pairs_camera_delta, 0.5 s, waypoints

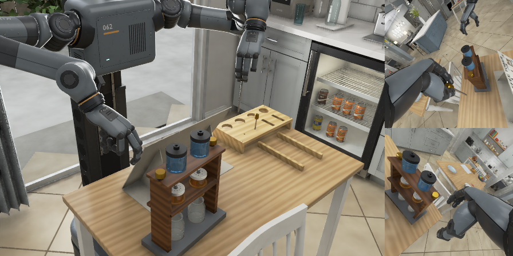R -186 64 992, -4 86 50, 91 23 -34, 73, tips 17 2 123, 28 91 124, 6 92 124, -13 40 66. L 153 -161 1177, -3 86 51, 25 -49 83, 9, tips 17 -35 123, 25 -60 124, 6 -59 124, -14 -43 56. Base. Camera 937, 3 -86 -51

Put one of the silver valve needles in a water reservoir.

R: position x=+0 y=+0 z=+0 rotation rx=+0.0 ry=+0.1 rz=+0.0 grip=-1 thumb thumb_x=-1 thumb_y=+0 thumb_z=+0 index index_x=+0 index_y=+0 index_z=+0 middle middle_x=+0 middle_y=+0 middle_z=+0 ring ring_x=+0 ring_y=+0 ring_z=+0 | L: position x=-108 y=+43 z=-156 rotation rx=-0.6 ry=-1.6 rz=-0.8 grip=-9 thumb thumb_x=+1 thumb_y=-14 thumb_z=-5 index index_x=-1 index_y=+7 index_z=-2 middle middle_x=+0 middle_y=+7 middle_z=-3 ring ring_x=+0 ring_y=+0 ring_z=+0 | base forward=+0 left=+0 turn_left=+0.0
